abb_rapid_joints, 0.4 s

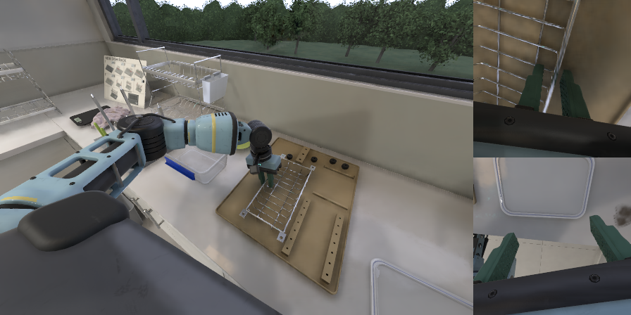R joints 123 79 -73 123 107 -111 36, 354 -381 1107, 0 0 -100, 20 -98 0, 90. L joints 104 29 -92 82 95 -71 -137, 553 99 878, -4 -29 -96, 12 95 -29, 22. Torso joints 438. Base. Head 26 43. Camera 171 37 1354, 65 33 -68, 45 -90 0
T_ROB_R: MoveAbsJ [123.0,79.0,-72.8,123.4,107.4,-111.0,36.3], vmax, fine, tool0;
T_ROB_R: g_MoveTo 89.5;
T_ROB_L: MoveAbsJ [103.8,28.7,-92.1,81.5,95.4,-70.6,-137.0], vmax, fine, tool0;
T_ROB_L: g_MoveTo 22.1;
Set_torso [437.6];
Set_base [0.0,0.0,0.0];
Set_head [26.5,43.1];

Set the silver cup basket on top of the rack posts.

T_ROB_L: MoveAbsJ [103.9,28.7,-92.1,81.5,95.5,-70.6,-137.0], vmax, fine, tool0;
T_ROB_L: g_MoveTo 0.1;
Set_base [0.0,0.2,0.0];
